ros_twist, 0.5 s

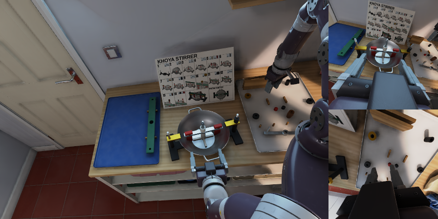R 128 -566 156, 1 -2 -100, -71 -71 0, 38. L 381 -131 228, 29 -87 -40, -95 -32 0, 94. Base. Camera 338 150 937, 30 -52 -80, -95 -27 -18

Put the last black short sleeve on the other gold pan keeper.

right_twist: {linear: {x: -0.068, y: -0.092, z: -0.038}, angular: {x: -0.02, y: -0.03, z: -0.60}}
right_gripper: {position: 0.038}
left_twist: {linear: {x: -0.001, y: 0.000, z: 0.000}, angular: {x: 0.00, y: 0.00, z: 0.00}}
left_gripper: {position: 0.094}
cmd_vel: {linear: {x: 0.000, y: 0.000}, angular: {z: 0.000}}
